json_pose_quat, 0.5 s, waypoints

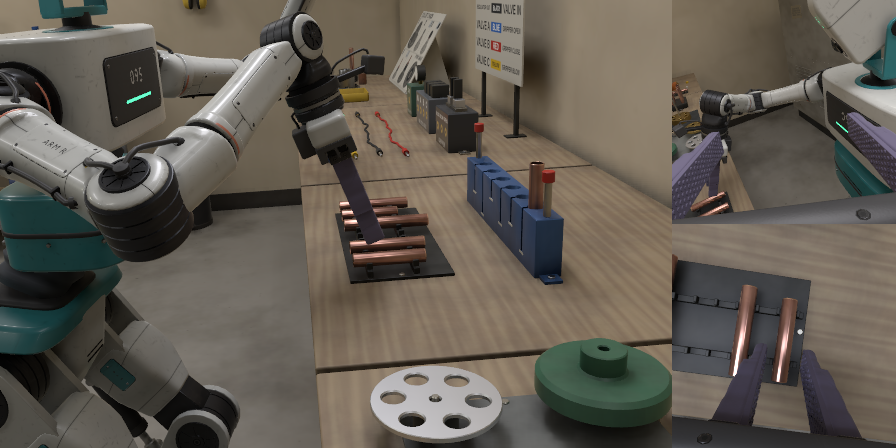R 503 -156 69, 33 5 -94, 17 -99 0, 35. L 329 176 390, -26 -94 -21, -96 27 -1, 128. Camera 566 -1045 372, -12 94 -32, 99 10 -6
{"right": {"position": [0.503, -0.156, 0.069], "rotation": [0.013, -0.982, -0.085, -0.168], "gripper": 0.035}, "left": {"position": [0.329, 0.176, 0.390], "rotation": [0.499, 0.467, -0.620, 0.384], "gripper": 0.128}}

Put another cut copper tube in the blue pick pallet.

{"right": {"position": [0.517, -0.154, 0.026], "rotation": [0.016, -0.982, -0.080, -0.168]}}
